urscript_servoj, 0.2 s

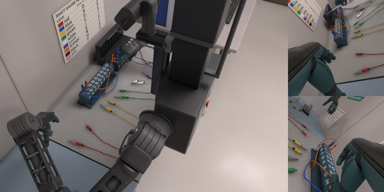R joints -17 44 22 123 98 -66 -66, 429 -296 149, 40 30 -87, 28 86 43, 13, tips 17 27 107, 18 66 108, 6 43 74, -10 40 66. L joints 26 60 -9 117 95 -89 -33, 444 287 226, 0 0 -100, -34 94 0, 96, tips 15 12 123, 21 -106 124, 4 -106 125, -13 -107 122. Torso joints 381. Base. Camera -126 666 1148, 26 -60 -76, -90 -43 3
servoj([-0.3009, 0.7678, 0.3881, 2.1487, 1.7150, -1.1501, -1.1535]) # right
rq_move(222) # right
set_thumb([0.017, 0.027, 0.107]) # right
set_index([0.018, 0.066, 0.108]) # right
set_middle([0.006, 0.043, 0.074]) # right
set_ring([-0.010, 0.040, 0.066]) # right
servoj([0.4604, 1.0465, -0.1551, 2.0336, 1.6515, -1.5486, -0.5747]) # left
rq_move(0) # left
set_thumb([0.015, 0.012, 0.123]) # left
set_index([0.021, -0.106, 0.124]) # left
set_middle([0.004, -0.106, 0.125]) # left
set_ring([-0.013, -0.107, 0.122]) # left
set_torso([0.381])
set_base([0.000, 0.000, 0.0000])

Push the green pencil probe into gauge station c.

servoj([-0.3127, 0.7453, 0.3394, 2.2162, 1.6762, -1.1376, -1.2728]) # right
rq_move(220) # right
set_thumb([0.018, 0.027, 0.107]) # right
set_middle([0.006, 0.044, 0.074]) # right
set_ring([-0.010, 0.041, 0.067]) # right
